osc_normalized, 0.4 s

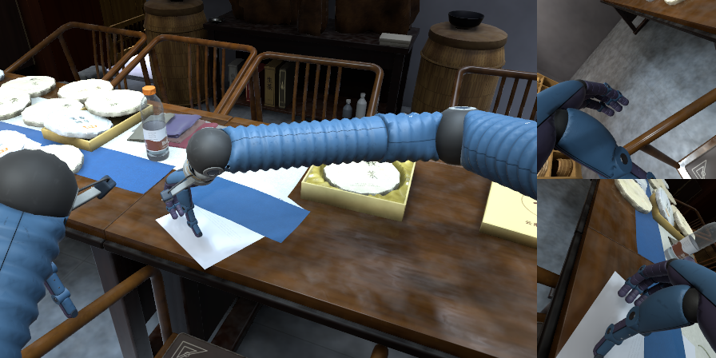R 770 -459 44, -1 0 -100, 89 -45 -1, 69, tips 15 -3 143, 23 81 142, 6 82 142, -10 84 137. L 776 -96 181, 0 0 -100, -100 0 0, 116, tips 15 27 139, 23 -111 142, 6 -111 142, -11 -111 137. Camera 312 160 652, 33 -77 -55, -92 -39 0

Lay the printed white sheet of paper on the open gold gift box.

[-0.002, 0.000, -0.017, 0.000, 0.000, 0.001, -0.14, 0.000, 0.036, 0.010, -0.001, -0.013, 0.000, 0.000, 0.001, 0.002, 0.000, 0.000, 0.000, 0.000, 0.003, 0.000, 0.000, 0.000, 0.001, -1.00, 0.000, 0.000, 0.000, 0.000, 0.000, 0.000, 0.000, 0.000, 0.000, 0.000, 0.000, 0.000]
